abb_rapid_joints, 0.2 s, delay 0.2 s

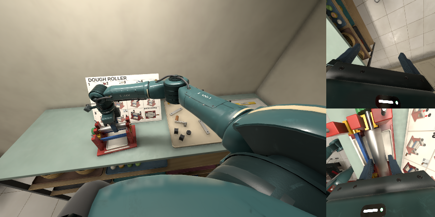R joints 79 8 -91 64 -99 83 -17, 532 -12 100, 0 0 -100, 96 -28 0, 42. L joints 96 102 -83 129 -83 101 -123, 275 419 253, 0 0 -100, -50 87 0, 110. Torso joints 449. Base. Head -31 43. Camera 100 -43 562, 62 -38 -69, -52 -86 0
T_ROB_R: MoveAbsJ [79.3,7.7,-91.1,64.4,-98.7,83.4,-16.5], vmax, fine, tool0;
T_ROB_R: g_MoveTo 42.2;
T_ROB_L: MoveAbsJ [95.5,102.4,-82.5,128.8,-82.8,100.5,-122.9], vmax, fine, tool0;
T_ROB_L: g_MoveTo 110.0;
Set_torso [449.4];
Set_base [0.0,0.0,0.0];
Set_head [-31.1,43.3];

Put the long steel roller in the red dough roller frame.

T_ROB_R: MoveAbsJ [81.6,8.4,-89.9,65.9,-97.3,85.8,-16.0], vmax, fine, tool0;
Set_base [0.0,0.1,0.0];
